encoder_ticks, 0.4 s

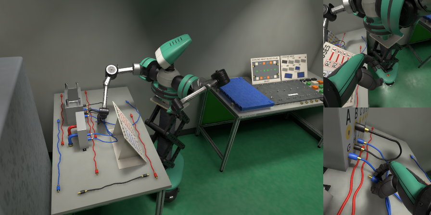R joints 96 35 -127 82 -95 95 7, 461 -328 872, 15 -21 -97, -70 -71 5, 33, tips 15 23 124, 24 70 125, 6 71 125, -10 41 64, -22 39 58. L joints -2 132 0 117 -20 88 94, 254 291 1143, -35 20 -92, 32 94 9, 29, tips 15 -25 124, 24 -69 125, 7 -68 125, -10 -40 66, -21 -39 60. Torso joints 321. Base. Camera 1355 1002 2093, -65 -51 -56, -65 75 8
3137,2447,599,2985,971,3130,2126,33,15,23,124,24,70,125,6,71,125,-10,41,64,-22,39,58,2025,3546,2049,3384,1819,3050,3121,29,15,-25,124,24,-69,125,7,-68,125,-10,-40,66,-21,-39,60,321,0,0,2048

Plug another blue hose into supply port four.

3128,2442,598,2975,969,3123,2125,33,15,23,124,24,69,125,6,72,126,-10,40,66,-22,39,59,2026,3546,2048,3384,1819,3050,3121,29,15,-25,124,24,-69,125,7,-69,125,-10,-40,66,-21,-40,59,321,0,0,2048
